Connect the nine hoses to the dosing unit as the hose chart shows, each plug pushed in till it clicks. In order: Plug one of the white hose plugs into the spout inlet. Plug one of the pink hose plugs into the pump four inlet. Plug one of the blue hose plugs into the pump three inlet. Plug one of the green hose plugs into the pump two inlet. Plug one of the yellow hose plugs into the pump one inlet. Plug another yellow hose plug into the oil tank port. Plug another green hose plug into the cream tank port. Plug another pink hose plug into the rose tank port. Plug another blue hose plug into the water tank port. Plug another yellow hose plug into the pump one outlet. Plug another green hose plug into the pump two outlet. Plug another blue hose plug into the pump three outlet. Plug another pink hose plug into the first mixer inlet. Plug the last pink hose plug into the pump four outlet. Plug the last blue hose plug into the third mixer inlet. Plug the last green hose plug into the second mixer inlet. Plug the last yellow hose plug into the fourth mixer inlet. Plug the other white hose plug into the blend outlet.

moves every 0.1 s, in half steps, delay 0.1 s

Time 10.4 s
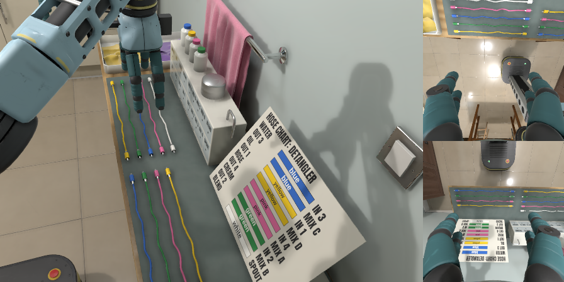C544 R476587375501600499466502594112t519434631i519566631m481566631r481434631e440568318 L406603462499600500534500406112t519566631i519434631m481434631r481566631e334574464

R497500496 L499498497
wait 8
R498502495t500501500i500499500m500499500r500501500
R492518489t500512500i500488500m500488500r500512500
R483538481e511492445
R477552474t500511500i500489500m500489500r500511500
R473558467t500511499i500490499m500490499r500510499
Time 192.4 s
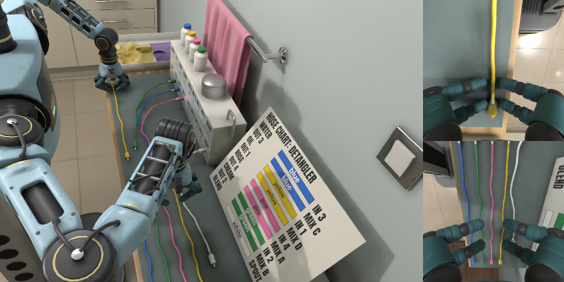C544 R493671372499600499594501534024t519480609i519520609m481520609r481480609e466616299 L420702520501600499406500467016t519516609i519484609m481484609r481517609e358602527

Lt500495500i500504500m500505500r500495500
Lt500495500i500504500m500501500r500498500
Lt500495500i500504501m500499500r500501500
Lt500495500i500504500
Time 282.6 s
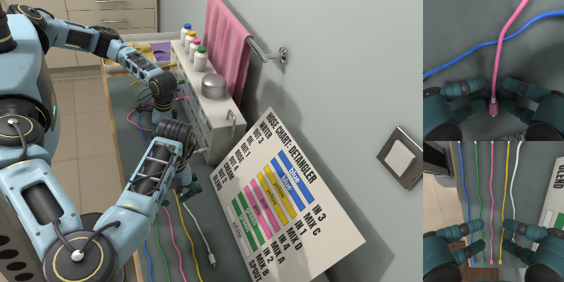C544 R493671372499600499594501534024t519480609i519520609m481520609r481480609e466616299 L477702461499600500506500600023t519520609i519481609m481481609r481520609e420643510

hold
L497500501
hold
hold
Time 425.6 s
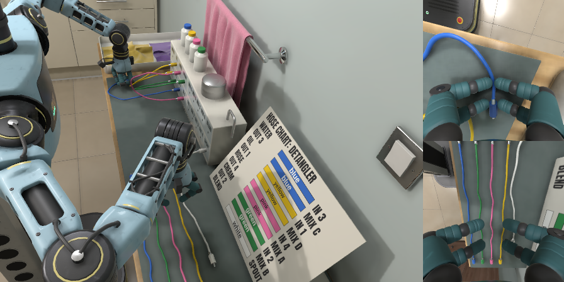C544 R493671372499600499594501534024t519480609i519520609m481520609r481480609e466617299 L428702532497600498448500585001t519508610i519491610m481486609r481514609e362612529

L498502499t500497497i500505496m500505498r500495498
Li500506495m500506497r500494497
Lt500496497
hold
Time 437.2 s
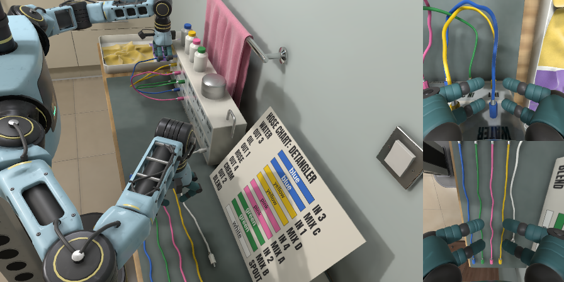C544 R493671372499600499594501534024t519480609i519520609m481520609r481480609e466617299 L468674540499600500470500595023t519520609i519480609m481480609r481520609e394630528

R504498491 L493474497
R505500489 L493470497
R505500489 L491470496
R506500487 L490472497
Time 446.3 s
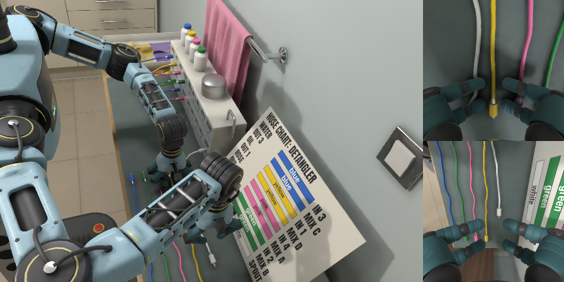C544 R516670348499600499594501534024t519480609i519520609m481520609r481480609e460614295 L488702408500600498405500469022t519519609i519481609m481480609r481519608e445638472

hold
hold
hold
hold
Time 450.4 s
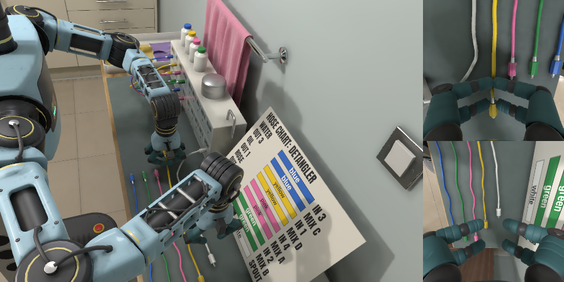C544 R516670348499600499594501534024t519480609i519520609m481520609r481480609e460614295 L483693423501600498403501475000t519506610i519492610m481487609r481511608e441636488

L466492581501514503500
L466494575501516503500
L470494568501520503500
L472494564502524501500
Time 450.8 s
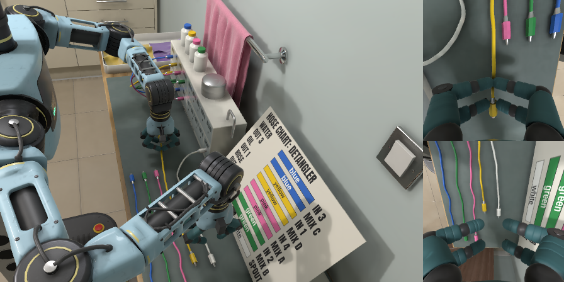C544 R516670348499600499594501534024t519480609i519520609m481520609r481480609e460614295 L477692436501600498402501483000t519506610i519492610m481487609r481511608e434634501

L474494563502528501500
L474494563502532501500
L473496560500538500500
L474496559500542500500
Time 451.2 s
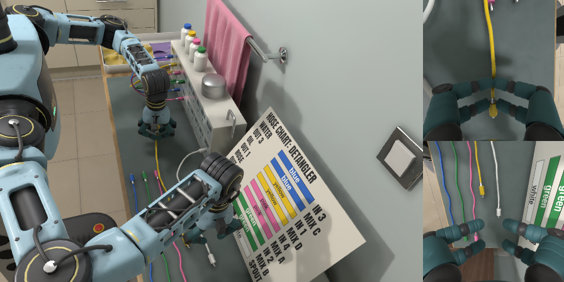C544 R516670348499600499594501534024t519480609i519520609m481520609r481480609e460614295 L473691447501600499400501498000t519506610i519492610m481487609r481511608e428632510

L476498555502544501500
L478498551502546501500e467480531
L480498546502546501500
L482498542500546500500
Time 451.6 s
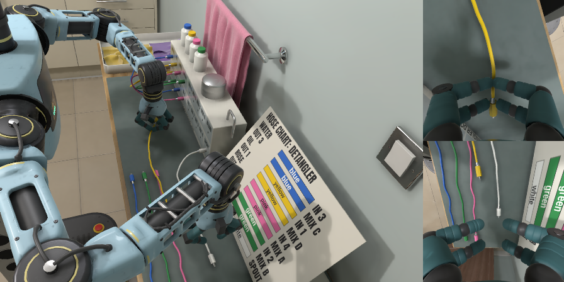C544 R516670348499600499594501534024t519480609i519520609m481520609r481480609e460614295 L469691457501600499403501524000t519506610i519492610m481487609r481511608e421630517

L485498537500544500500
L486500533502544501500
L490500531502542501500
L491500529502540501500
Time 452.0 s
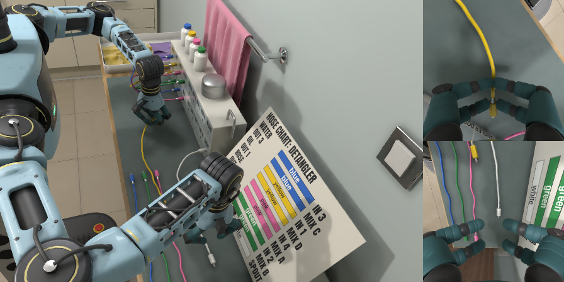C544 R516670348499600499594501534024t519480609i519520609m481520609r481480609e460614295 L467690464501600499413501549000t519506610i519492610m481487609r481511608e416627521

L494500526500538500500
L497502525500536500500
L500504522500536500500
L501504521500534500500
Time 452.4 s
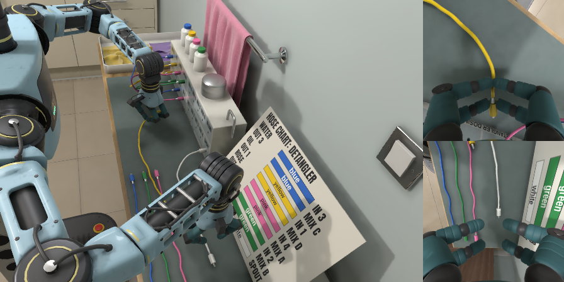C544 R516670348499600499594501534024t519480609i519520609m481520609r481480609e460614295 L466691469500600499427501568000t519506610i519492610m481487609r481511608e413626522

L505502518500532500500
L506502516500532500500
L507502514501530498500
L507504512501530498500
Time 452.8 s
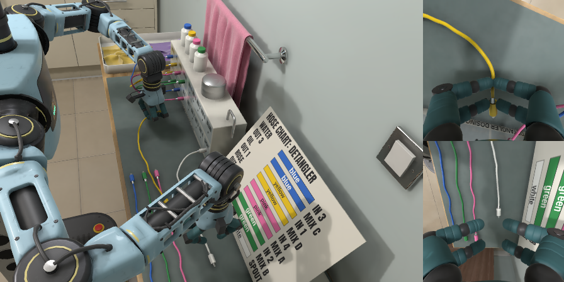C544 R516670348499600499594501534024t519480609i519520609m481520609r481480609e460614295 L467691472500600499442501581000t519506610i519492610m481487608r481511608e412626523

L512504512501530498500
L516504512500530500500
L521502512500528500500
L523504511500524500500
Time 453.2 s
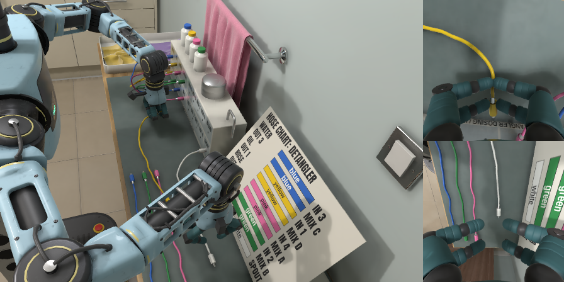C544 R516670348499600499594501534024t519480609i519520609m481520609r481480609e460614295 L469692474500600499457501590000t519506610i519492610m481487608r481511608e412626523

L523504511501520498500
L523504511501516498500
L522502510501512498500e514494493
L521500512500508500500
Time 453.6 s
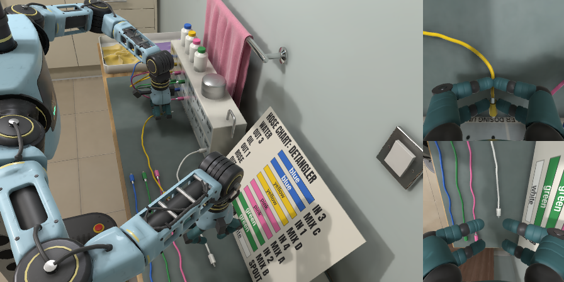C544 R516670348499600499594501534024t519480609i519520609m481520609r481480609e460614295 L474693476500600499470501595000t519506610i519492610m481487608r481511608e414626522

L521498512
L522498510
L523500509
L524500509
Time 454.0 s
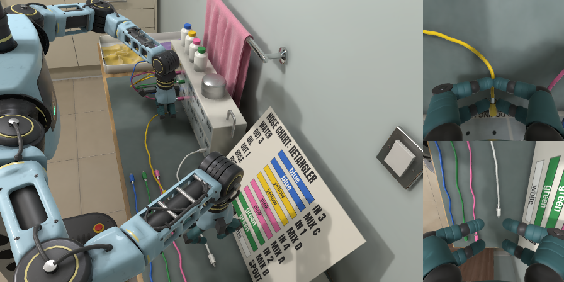C544 R516670348499600499594501534024t519480609i519520609m481520609r481480609e460614295 L478693478500600499473501596000t519506610i519492610m481487608r481511608e416625521

L524498509
L523498509
L514498507
hold
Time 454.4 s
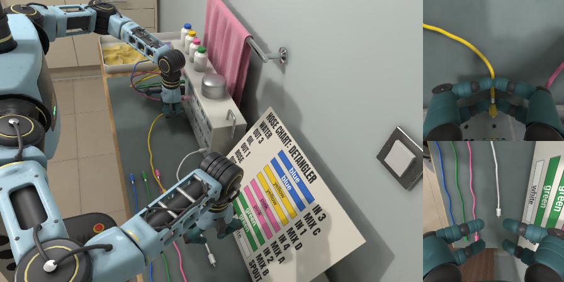C544 R516670348499600499594501534024t519480609i519520609m481520609r481480609e460614295 L482693479500600499473501596000t519506610i519492610m481487608r481511608e419625519

hold
hold
hold
L500500500
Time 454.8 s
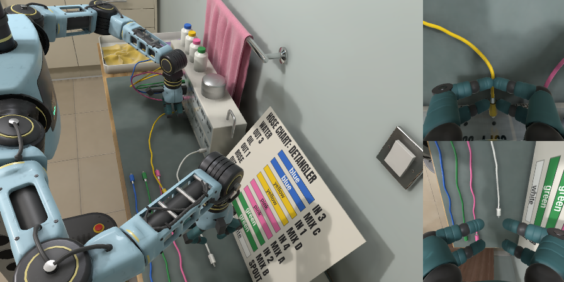C544 R516670348499600499594501534024t519480609i519520609m481520609r481480609e460614295 L483693480500600499473501596000t519506610i519492610m481487608r481511608e419625519

L502498501
L505496503
L507496503
L507496503
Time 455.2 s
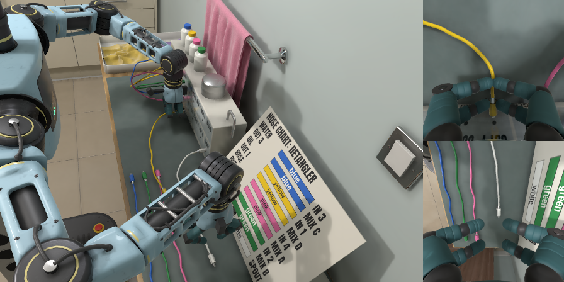C544 R516670348499600499594501534024t519480609i519520609m481520609r481480609e460614295 L484693480500600499473501596000t519506610i519492610m481487608r481511608e419625519

L506496505
L506496505
L505498503
L504498502
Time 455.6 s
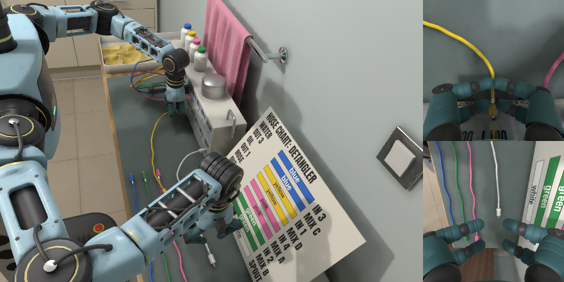C544 R516670348499600499594501534024t519480609i519520609m481520609r481480609e460614295 L486692480500600499473501596000t519506610i519492610m481487608r481511608e420625518

L504498502
L504498502
L504500502
L504500502t500495496i500508495m500505498r500496498
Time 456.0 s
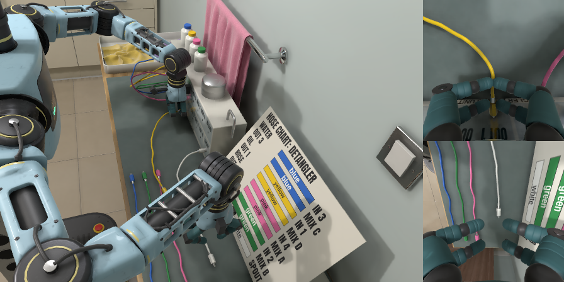C544 R516670348499600499594501534024t519480609i519520609m481520609r481480609e460614295 L487692481500600499473501596000t519506610i519492610m481488608r481511608e421625518

Lt500496497i500506496m500503499r500497499
L503500504
Lm500503498
L503500504
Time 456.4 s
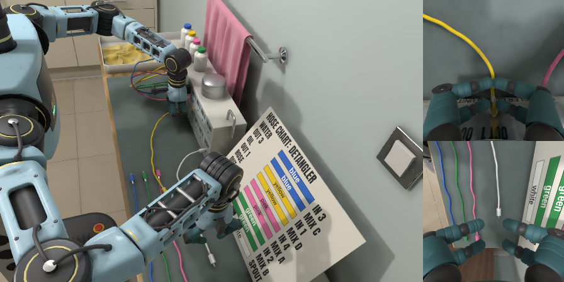C544 R516670348499600499594501534024t519480609i519520609m481520609r481480609e460614295 L487692481500600499473501596000t519506610i519492610m481488609r481511608e421625517

L503500504r500497498
L504500502
L497500501
hold
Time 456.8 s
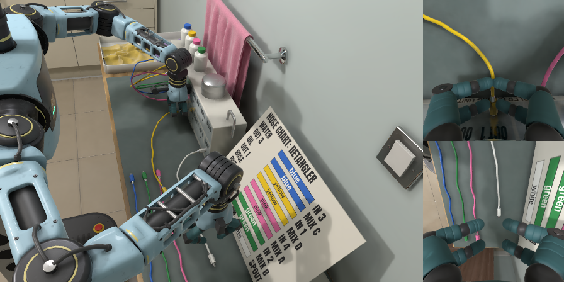C544 R516670348499600499594501534024t519480609i519520609m481520609r481480609e460614295 L488692481500600499473501596000t519506610i519492610m481488609r481511608e421625517

hold
hold
hold
hold
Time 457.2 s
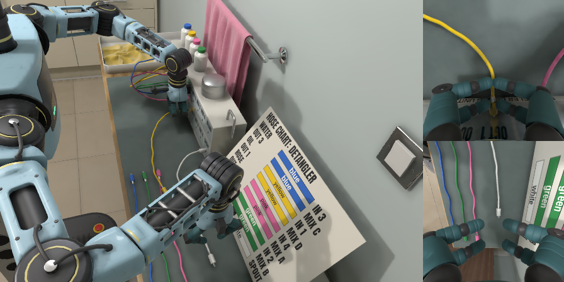C544 R516670348499600499594501534024t519480609i519520609m481520609r481480609e460614295 L487692481500600500473501596000t519506610i519492610m481488608r481511608e421625517

hold
hold
hold
hold
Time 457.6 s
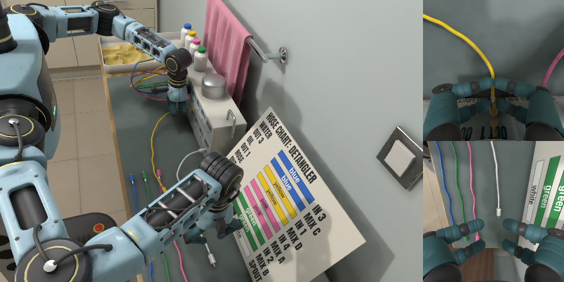C544 R516670348499600499594501534024t519480609i519520609m481520609r481480609e460614295 L487692481500600500473501596000t519506610i519492610m481488608r481511608e421625517

hold
hold
hold
hold
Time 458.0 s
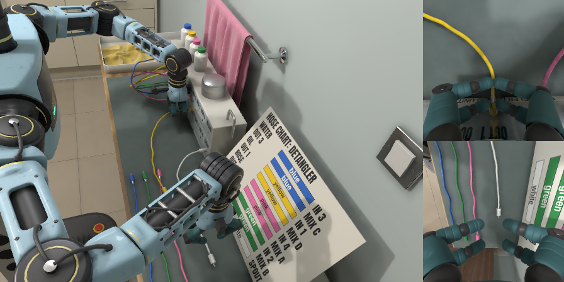C544 R516670348499600499594501534024t519480609i519520609m481520609r481480609e460614295 L487692481500600500473501596000t519506610i519492610m481488608r481511608e421625517

hold
hold
hold
hold
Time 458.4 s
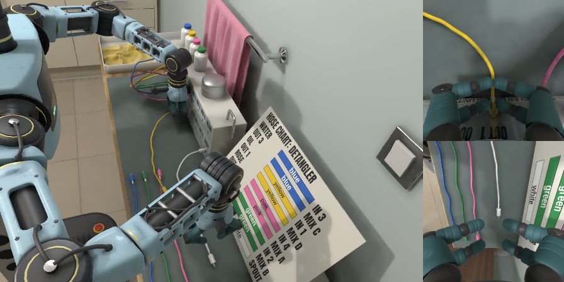C544 R516670348499600499594501534024t519480609i519520609m481520609r481480609e460614295 L487692481500600500473501596000t519506610i519492610m481488608r481511608e421625517

hold
hold
hold
L500500500
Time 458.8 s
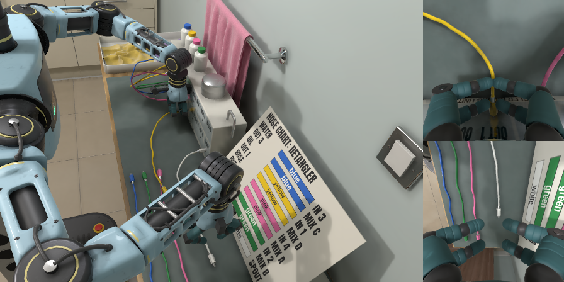C544 R516670348499600499594501534024t519480609i519520609m481520609r481480609e460614295 L487692481500600500473501596000t519506610i519492610m481488608r481511608e421625517

hold
L501500503
L503500504
hold
L505500503
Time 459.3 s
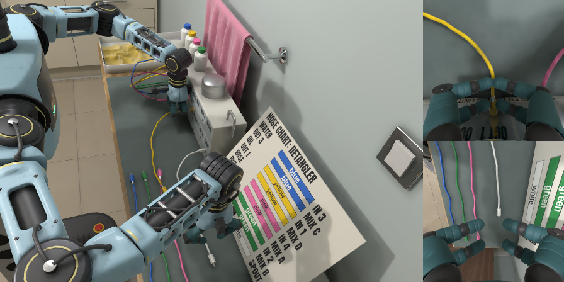C544 R516670348499600499594501534024t519480609i519520609m481520609r481480609e460614295 L488693481500600500473501596000t519506610i519492610m481488608r481511608e421625517

L507498503
L507498503
L509498504
L509498504
